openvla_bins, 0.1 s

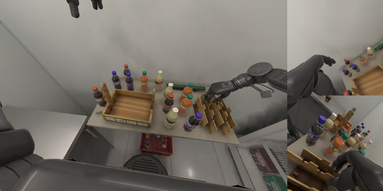R 397 31 559, 0 64 77, -99 -9 8, 17, tips 15 31 125, 24 63 126, 6 63 125, -10 40 66, -21 39 59. L -148 -235 253, 0 65 76, -12 76 -64, 96, tips 15 12 123, 24 -105 124, 6 -106 125, -10 -40 66, -22 -39 60. Head 7 50. Camera 1485, 0 -64 -77

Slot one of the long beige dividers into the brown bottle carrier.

128 132 134 128 129 129 45 128 128 128 128 128 128 128 128 128 128 128 128 128 128 128 128 128 128 128 128 128 255 128 128 128 128 128 128 128 128 128 128 128 128 128 128 128 128 128
